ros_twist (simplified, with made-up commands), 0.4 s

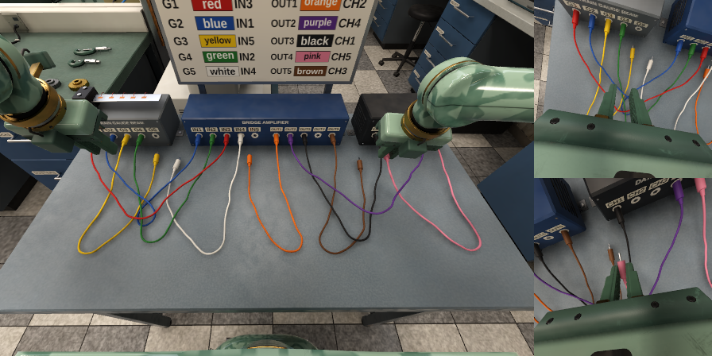R 506 -271 95, 34 -5 -94, -13 -99 0, 12. L 464 319 153, 34 0 -94, 0 -100 0, 23. Base. Head 0 53. Camera 152 0 473, 60 0 -80, 0 -100 0

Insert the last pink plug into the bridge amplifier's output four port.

right_twist: {linear: {x: 0.068, y: 0.222, z: 0.003}, angular: {x: 0.00, y: 0.00, z: 0.18}}
right_gripper: {position: 0.000}
left_twist: {linear: {x: 0.000, y: 0.000, z: 0.000}, angular: {x: 0.00, y: 0.00, z: 0.00}}
left_gripper: {position: 0.023}
cmd_vel: {linear: {x: 0.000, y: 0.000}, angular: {z: 0.000}}
head: {pan: 0.00, tilt: 0.00}
